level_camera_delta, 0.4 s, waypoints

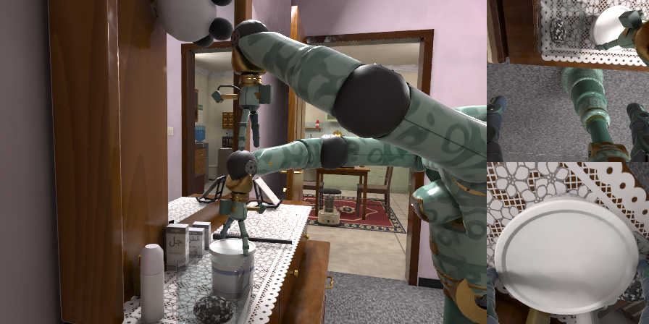R -17 253 712, -9 99 -5, 48 0 -88, 83, tips 0 -55 93, 0 54 94. L 11 28 593, 0 100 0, 28 0 96, 83, tips 0 50 96, 0 -49 97. Camera 352, 0 10 99, 100 -1 0

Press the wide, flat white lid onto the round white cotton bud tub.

R500500500500500500500t500508503i500488504 L500500500500500500500
